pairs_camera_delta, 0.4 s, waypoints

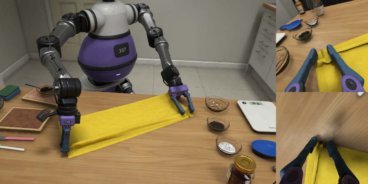R -260 189 788, -13 97 22, -37 -25 90, 30. L 217 81 983, 28 82 -50, -95 15 -28, 30. Camera 1356, 2 -85 -53

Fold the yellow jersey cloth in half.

R: position x=+0 y=-24 z=-11 rotation rx=+0.3 ry=-0.1 rz=+0.0 grip=+1 | L: position x=-4 y=-23 z=-8 rotation rx=+0.3 ry=+0.0 rz=+0.0
